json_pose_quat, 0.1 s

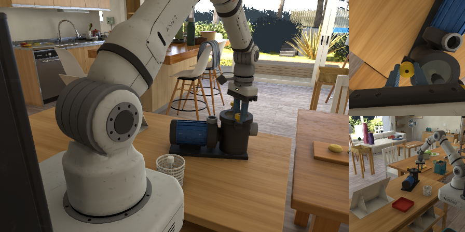R 638 -111 193, 0 0 -100, 63 78 0, 30. Base. Camera -240 -296 528, 83 43 -36, 46 -89 1
{"arm": {"position": [0.638, -0.111, 0.193], "rotation": [0.000, -0.334, -0.943, -0.001], "gripper": 0.030}, "base": [0.000, 0.000, 0.000]}

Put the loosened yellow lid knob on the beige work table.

{"arm": {"position": [0.639, -0.111, 0.195], "rotation": [0.000, -0.208, -0.978, -0.001], "gripper": 0.000}}
